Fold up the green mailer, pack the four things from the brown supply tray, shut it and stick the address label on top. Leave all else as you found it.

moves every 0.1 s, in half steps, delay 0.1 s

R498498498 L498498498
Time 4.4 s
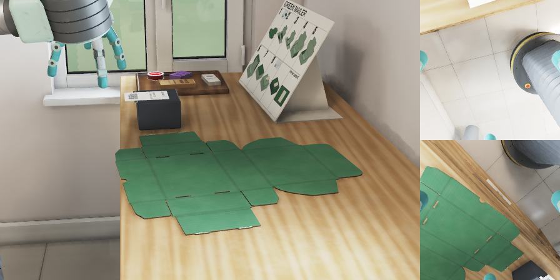C520 R444578576500600500461500592142t500418647i571541647m429541647e450536508 L419583679500600500539500408142t500582647i571459647m429459647e355530709

B501499494
B502497481
B503494462
B505492446
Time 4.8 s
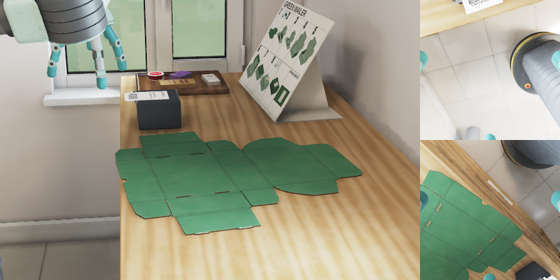C520 R444578572500600499464501593142t500418647i571541647m429541647e449536505 L423583676500600500536500407142t500582647i571459647m429459647e358530708

B506491437
B506490436
B505491442
B504493455
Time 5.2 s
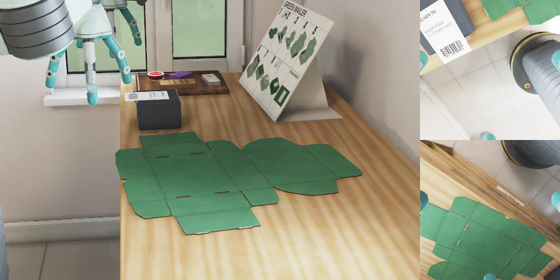C520 R446579549500600500481500598142t500418647i571541647m429541647e440536484 L443583655500600500519500402142t500582647i571459647m429459647e384530699

L493496503 B503496474
hold
hold
hold
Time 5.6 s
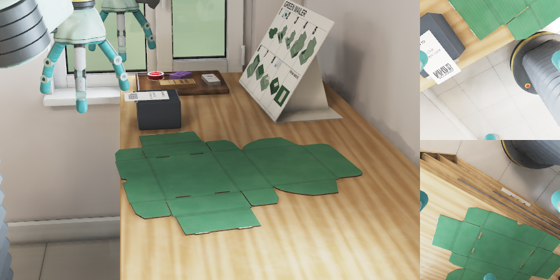C520 R446578540500600500487500599142t500418647i571541647m429541647e433536474 L449582647500600500512500401142t500582647i571459647m429459647e396530693

R498498502
hold
hold
R496512501504500499500t500505500i496498500m504498500 L504502493500492500500t500492500i493504500m507504500
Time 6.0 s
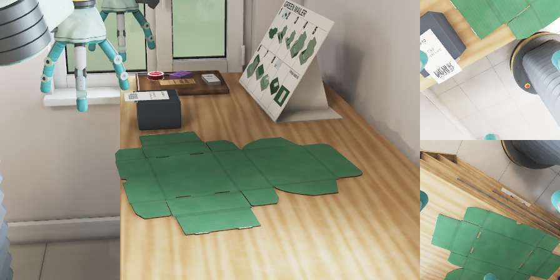C520 R446578541500600500487500599142t500418647i571541647m429541647e434536474 L449583647500600500513500401142t500582647i571459647m429459647e396530693

R494526509510500500500 L509508488500484500500t500488500i489506500m511506500
R492550519516502500500t500504500i496498500m504498500 L517516477500472500500t500489500i490506500m510506500
R494568527523502499500t500503500i497498500m503498500 L525522471500464500500t500491500i491505500m509505500
R495584534527504500500t500503500i496498500m504498500 L528526465500458500500t500494500i490506500m510506500
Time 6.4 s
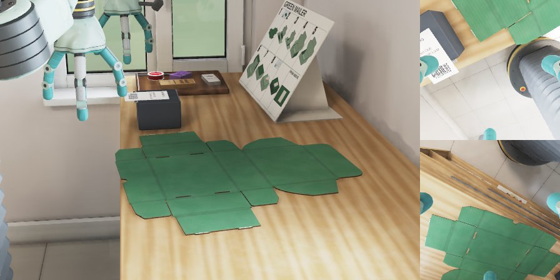C520 R445584543500600506488494599137t500423647i566538647m434538647e434541473 L451584645500600500523500403123t500570647i560465647m440465647e398531692

R494588536529504498500t500503500i497498500 L528526465500456500500t500495500i490506500m510506500
R492590537529504498500t500503500i497498500m503498500 L526526465500456498500t500495500i491506500m509505500
R491588539529502498500t500503500i497498500m503498500 L526526467500456498500t500493500i490506500m510506500
R489586539531502499500t500503500i497498500m503498500 L528526467500456498500t500492500i490506500m510506500
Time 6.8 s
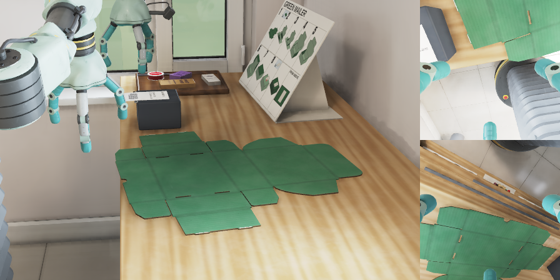C520 R445599550501598521490479597127t500428647i562536647m438536647e432557471 L456589640500600500546500411101t500562647i549472647m451472647e403535687

R490584537531504499500t500503500i497498500m503498500 L529526470500454500500t500492500i490505500m510506500
R490578535533506497500t500503500i497498500m503498500 L530526468500454500500t500492500i490506500m510506500
R493574533536508496500t500503500i497498500m503498500 L530526468500454500500t500491500i495502500m504502500
R493572533538508494500t500503500i497498500m503498500 L528526467500456500500t500492500i495503500m505503500
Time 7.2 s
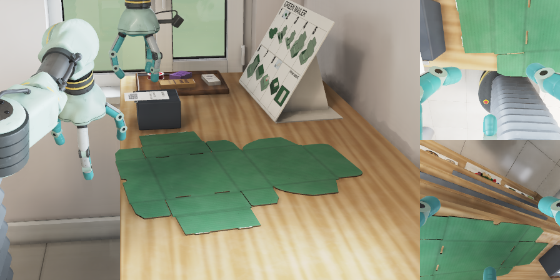C520 R443613557502592539491462592119t500432647i558533647m442533647e426573468 L462594634500600500568500427076t500552647i537479647m463479647e409539682

R493574531539508492500t500503500i497498500m503498500 L526526467500456500500t500489500
R491574531539508492500t500503500i497498500m503498500 L526526467500456498500t500497499i493504498m507504498
R490572528537508492500t500503500i497498500m503498500 L528526465500456498500t500487497i481511494m519511494
R492570529536510494500t500503500i497498500m503498500 L526526465500456498500t500497499i498501499m502501499
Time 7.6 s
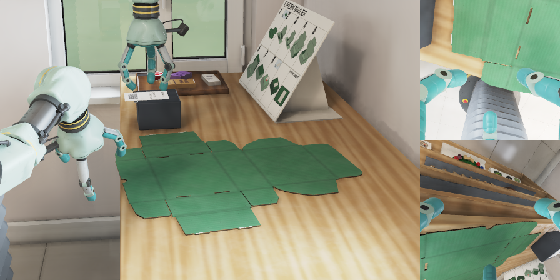C520 R443625563508581558494443582111t500435647i555531647m445531647e415589465 L467599629500600500584500446061t500543647i531482646m469482646e413543676

R494570529536510494500t500503500i496498500m504498500 L527526463500456500500t500498501i506497502m494497502
R496566526537510492500t500503500 L525526462500456500500
R497560522537510490500t500503500i496498500m504498500 L526528465500454500500
R499554516536510485500t500503500i496498500m504498500e427554498 L528526465500454498500
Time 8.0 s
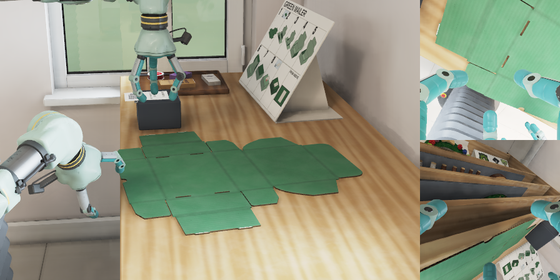C520 R442637568514567572495427569103t500439647i551529647m449529647e402603463 L471604623499600500595501470060t500539647i533481647m467481647e418547670

R499550514534510485500t500503500i496498500m504498500 L528526465500454498500
R501548513534512483500t500504500i496498500m504498500 L530524466500456498500
R501546513534512483500i496498500m504498500 L528526465500456500500
R499548512534512483500t500504500i496498500m504498500 L528526467500456500500
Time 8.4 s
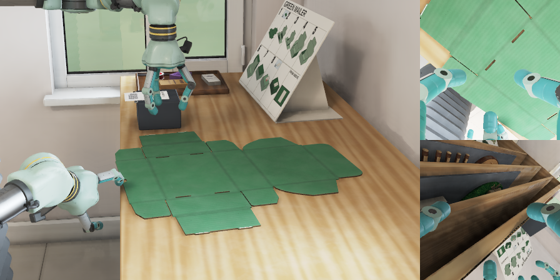C520 R443645570523550583492416553093t500443647i546527647m454527647e390611463 L477608617500600500600500496062t500539647i534481647m466481647e422551662

R502546511534510485500t500503500i496498500m500499500 L528524467500456500500
R500550510532510486500t500503500i496498500m499497500 L527524469500458500500e516530446
R504552511527510490500t500503500i496498500m498495501 L527524471500460498500
R504548511523510491500t500504500i496497500m497492501 L527524471500460500500
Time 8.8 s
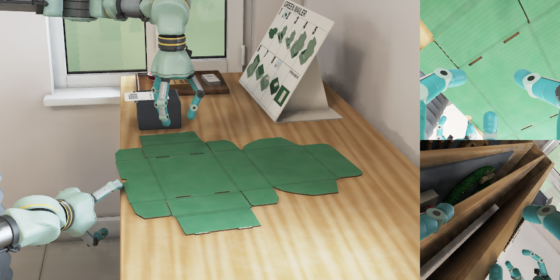C520 R443651572532529590485408536093t500447647i542524647m452540645e382617465 L481613611499600500598501521062t500539647i534481647m466481647e425555654

R504542511520508494500t500504500i496497500m496488502 L526526473500458500500
R503530507515506499500t500504500i496497500m494485502 L526532477500456500500
R503522503t500504500i495498500m494484503 L518542482500456498500
Rt500505500i495498500m494482503 L510554490500456498500
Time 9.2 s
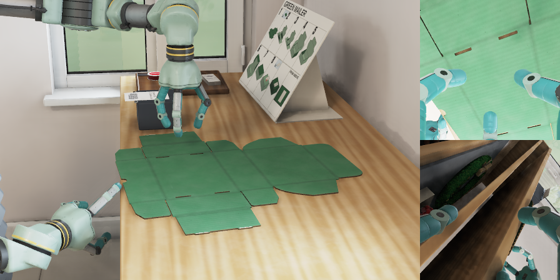C520 R443656574538517591480405526094t500452647i538521647m447552643e370627476 L486618607499600500590501544062t500539647i534481647m466481647e427559645

Rt500504500i495497500m494482504 L505562495500456498500
Rt500505500i495497500 L502560500500460500500
Rt500505499i495497499m494481503 L502550500500466500500e497526485
Rt500505500i495497500m493482503 L500532500500478500500e498512489
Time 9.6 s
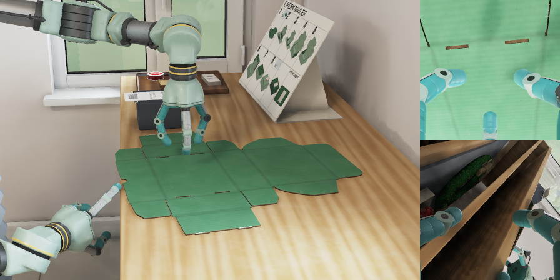C520 R443657574538516591479406525088t500457647i532518647m445554644e368628478 L487628606499600500576500565062t500539647i534481647m466481647e427566641

Rt500505500i495497500 L500518500
Rt500505500i496498500
Rt500505500i495497500m493482503
Rt500505500i495497500
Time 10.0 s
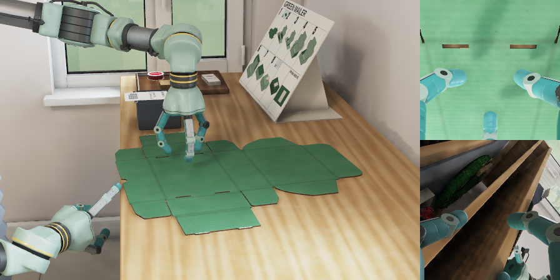C520 R443657574538516591479406525080t500464647i527515647m445554644e368628478 L487631606499600500571500570062t500539647i534481647m466481647e426567640

Rt500505500m492482503
Rt500505500i495497500
Rt500505500i495497500
R507504497t500505500i495497500 L500496502
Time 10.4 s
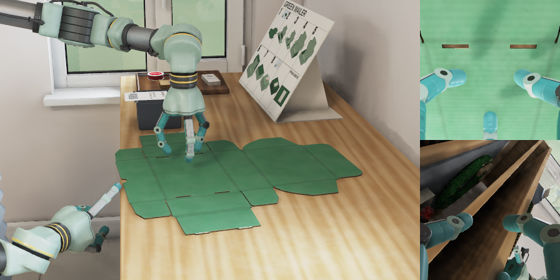C520 R443657574538516591479406525072t500470647i521512647m445554644e368628478 L487631606500600500571500570062t500539647i534481647m466481647e426567640

Rt500505500i495497500 L500494502
Rt500505500i495497500
Rt500505500i495497500
Rt500505500i495497500
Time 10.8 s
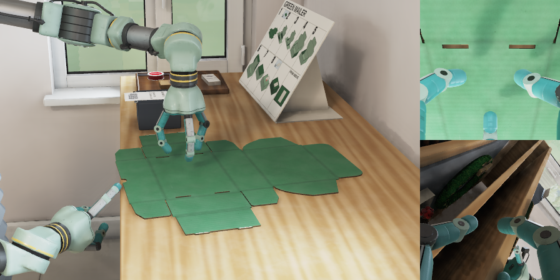C520 R443657574538516591479406525063t500476647i515509647m445554644e368628478 L487631606500600500571500570062t500539647i534481647m466481647e426567640

Rt500505500i495497500
Rt500505500i495497500
Rt500505500i495497499
Rt500505500i495497499
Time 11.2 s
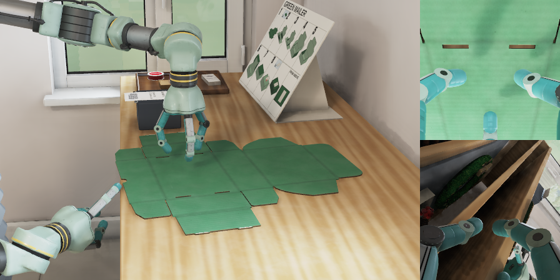C520 R443657574538516591479406525054t500482647i510506647m445554644e368628478 L487631606500600500571500570062t500539647i534481647m466481647e426567640

Rt500505500i495497500
Rt500505500
Rt500505500
Rt500505500
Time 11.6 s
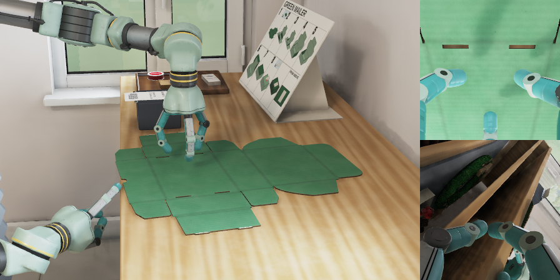C520 R443657574538516591479406525047t500488647i505503647m445554644e368628478 L487631606500600500571500570062t500539647i534481647m466481647e426567640

Rt500506500
Rt500506499i499499499
Rt500507496i490493494m502477505
Rt500516489i478485482m518467505
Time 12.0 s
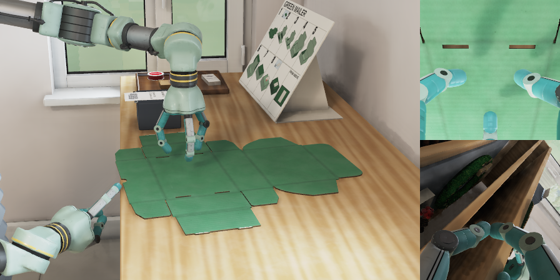C520 R443657574538516591479406525044t500493647i504505648m445554644e368628478 L487631606500600500571500570062t500539647i534481647m466481647e426567640

Rt500525481i468479468m535457500
R504508499500500508500t500527479i467477463m540454497
Rt500524482i472476467
Rt500514489i496488493
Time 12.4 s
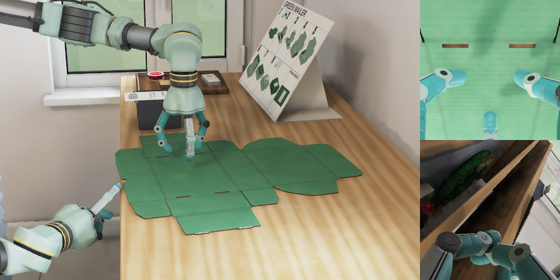C520 R445655573539514591479405524052t500507637i473494622m454550646e368628478 L487631606500600500571500570062t500539647i534481647m466481647e426567640

Rt500507495i509497511m533457495
hold
Rt500504497i508496508
Ri507496504
Ri506495503
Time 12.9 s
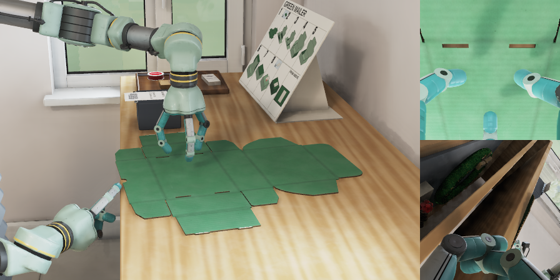C520 R445655573540514591479405523058t500513633i470490621m456550647e368628478 L487631606500600500571500570062t500539647i534481647m466481647e426567640

hold
hold
Ri506497504
Ri506497504
hold
hold
hold
hold
Rt500502499
hold
hold
hold
Rt500503498
hold
Ri505497503
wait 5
R487516503t500499501i506501506m534462495
R483512502t500485507i525512518m527466497
R477508503t500459514i552528525m515473499
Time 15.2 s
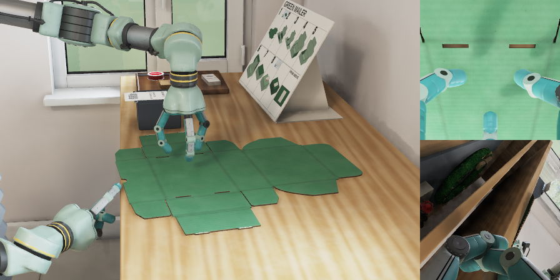C520 R445655573540514591479405523057t500513634i471490622m456550647e368628478 L487631606500600500571500570062t500539647i534481647m466481647e426567640

R469502501t500447511i563534522m509477500
R463502500t500459505i551526513m510475499
R462502496t500478500i529512502m515472499
R468492495m503486499
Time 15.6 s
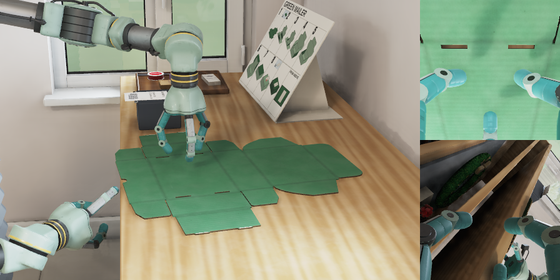C520 R441656573539517591482405525066t500463648i527519647m459534647e367627475 L488631606499600500571500570062t500539647i534481647m466481647e426567641

R470494497m498496501
R474496498
R480498498
Rm499501500
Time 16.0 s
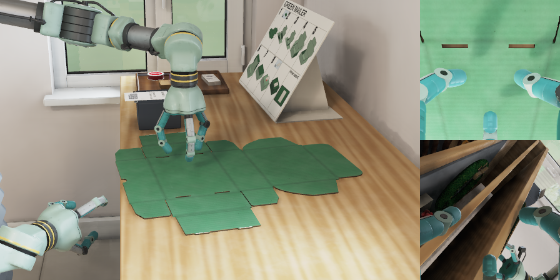C520 R437655573538517591483405525074t500455647i539522646m461522647e364626473 L487631606499600500571500570062t500539647i534481647m466481647e426567641

hold
R498496502
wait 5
R498496502
hold
hold
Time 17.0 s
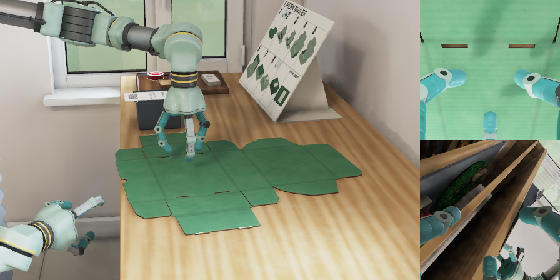C520 R435655572538517591483405525075t500455647i539523646m460523647e363626473 L487631606499600500571500570062t500539647i534481647m466481647e426567641

hold
R500502502t500505500i496498500m504498500 L498502502
R502506500 L498508502
R504510501t500506499i496498500m504498500 L496516499
R506512501t500506499i496498500m504498500 L496520499
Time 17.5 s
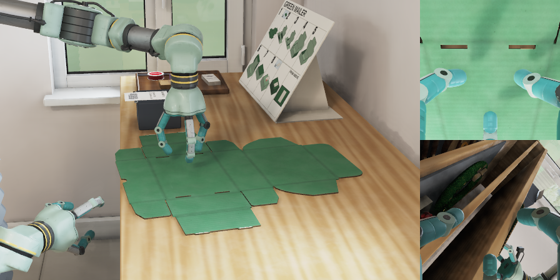C520 R436656572538517591483405525067t500459647i536521646m463521647e363626473 L487632606499600500571500570062t500539647i534481647m466481647e426567641

R504508501t500506500i496498500m504497500 L496520499
Ri496498500m504497500 L496518501
Rt500504500i496497500m504497500 L496514501
Rt500505500i496497500m505498500 L498510500
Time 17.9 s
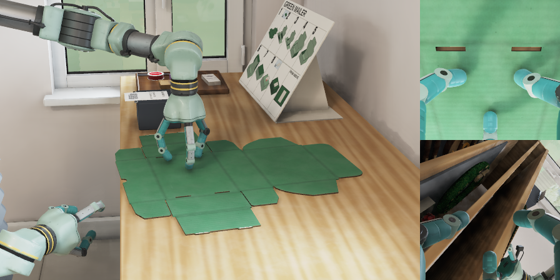C520 R436657572538517591483405525057t500465647i532519647m467518647e363627474 L487635606499600500571500570062t500539647i534481647m466481647e426569640

Rt500505500i496497500m505498500 L498510502
Rt500505500i496498500m505498500 L498510500i500499500m500499500
Rt500505500i496498500m504497500
Rt500505500i496498500m504497500
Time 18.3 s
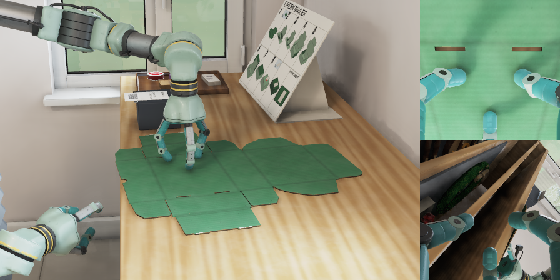C520 R436657572538517591483405525045t500471647i528516646m473516647e363627474 L487635605500600500571500570062t500539647i534481647m467481646e426570639

Rt500505500i496498500m504497500
Rt500505500i496498500m505498500 Li499499500
Rt500505500i496498500m505498500 Lm499499500
Rt500505500i496498500m505498500
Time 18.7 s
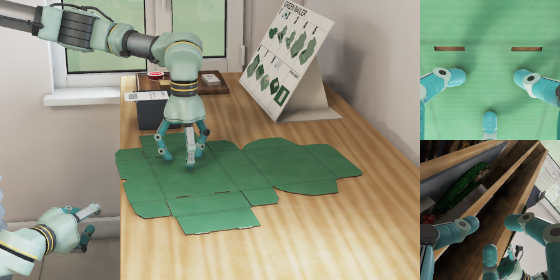C520 R436657572538517591483405525033t500478647i523513646m478513647e363627475 L487636605500600500571500570062t500539647i535481646m467480646e426570639

Rt500505500i496498500m504497500 Li498499500
Rt500505500i496498500m504497500 L496510501500500500500t500501500m499500501
Rt500505500i496498500m504497500
Rt500505500i496497500m505497500 L494510499m498500501
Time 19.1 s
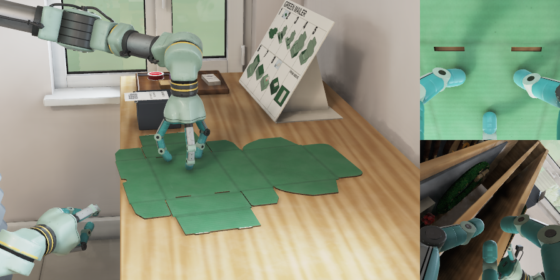C520 R436657572538517591483405525022t500484647i519511647m483510647e363627475 L488636605500600500571500570062t500539647i535480646m467480646e426570639

Rt500505500i496497500m505497500 L492510498500502500500
Rt500504500i496497500m505497500 L486510497
Ri496498500m505497500 L480510496500504500500i498499501
Ri496498500 L475510492500504500500i498499501
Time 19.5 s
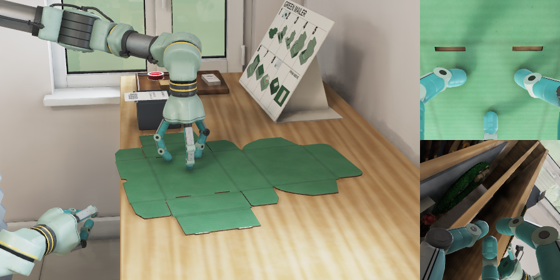C520 R436657572538517591483405525010t500490647i514508647m488507647e363627474 L487636605500600500572500570062t500540647i534482646m466482646e426570640

Ri495498500 L470510489500506502500m499497502
Rt500501499i499499499m502499499 L466510488500508502500i501496502m500495502
Rt500505498i495497497m506496497 L462510487502508502500t500499500i502495502
Rt500500501i498499500m501500500 L461510489502508502500i503495502
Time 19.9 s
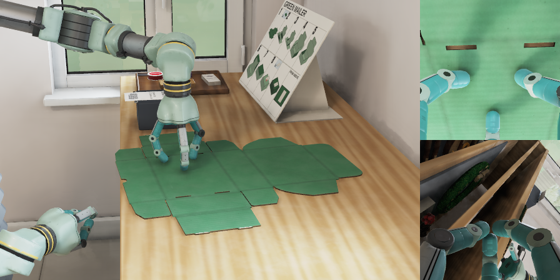C520 R436657572538517591483405525004t500491646i510506646m492505647e363627474 L484636604501600499574500567059t500540647i530483646m466484646e425571643

Rt500499501 L461508489502508502500i504494502m500493502
L461510489502508502500i505494501m500492501
L463510490502508502500i506494501m500492501
L467510491502508502500i506495501m500492501
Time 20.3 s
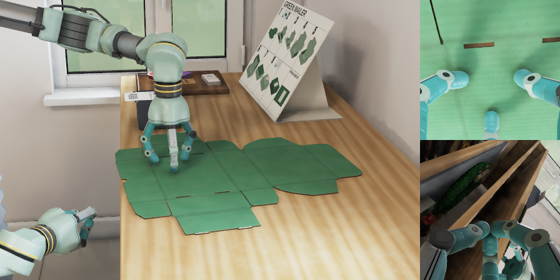C520 R436657572538517591483405525003t500491647i508505647m492505647e363627474 L479635602500600500577500564060t500539647i531481647m466482647e424572646

L471510492i506495501
L477510493500506500500
L480510496i505496501
hold
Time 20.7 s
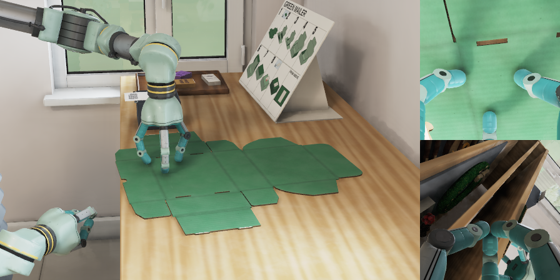C520 R436657572538517591483405525003t500491647i508505647m492505647e363627474 L475635601501600500579500561062t500539647i533480646m467480647e423572648

Li505496501
L492512500502500502500m499495500
hold
Lm499496500
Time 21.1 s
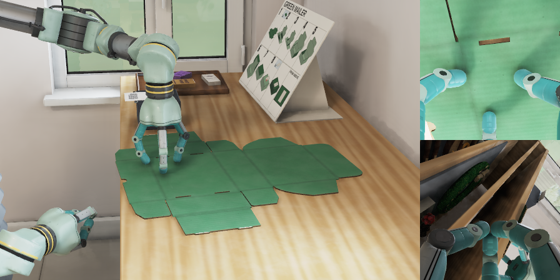C520 R436657572538517591483405525003t500491647i508505647m492505647e363627474 L475635600501600500579500561062t500539647i533481646m467479647e423572649

L492510500
hold
Re522492484
Re536484475 Lm499497501
Re543478471 Li505495502
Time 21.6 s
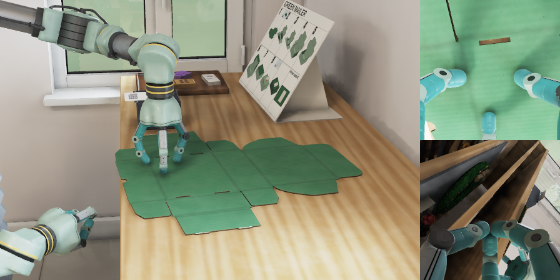C520 R436657573538517591483405525003t500491647i508505647m492505647e363627474 L475636600500600500579500561062t500539647i533481646m466479646e423572648

Re540478476
Re535480481
Re534482483 Lm498498501
Re532484486
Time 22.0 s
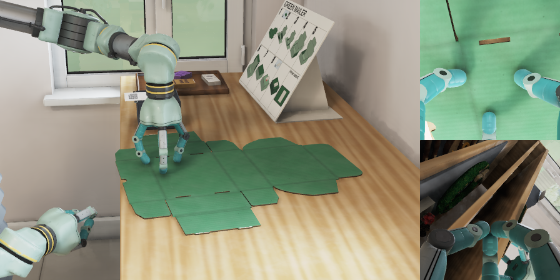C520 R436657573538517591483405525003t500491647i508505647m492505647e370623469 L475636600500600500579500561062t500539647i534481646m467479646e423572648

Re529486488 Li506495502
Re527486490
Lm498498502
R500496502e522490495 L492508500
